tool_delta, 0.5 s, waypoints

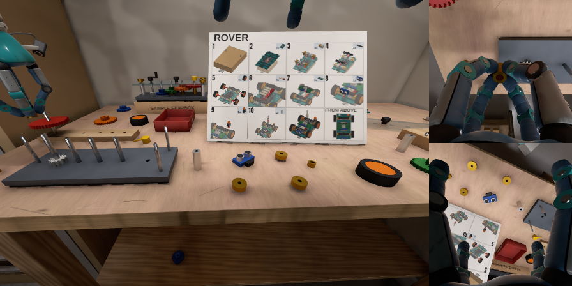R 76 -45 176, 0 100 0, -94 0 33, 126, tips 0 -73 123, 72 0 123, 0 72 123, -72 0 123. L -367 87 297, 0 100 0, 68 0 74, 10, tips 0 12 123, 13 0 124, 0 -11 123, -11 0 123. Base. Head 19 29. Camera 202, 0 48 88, 100 0 0

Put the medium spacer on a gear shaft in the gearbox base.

L342597509500500500490t501491495i484500491m503512494r508500495
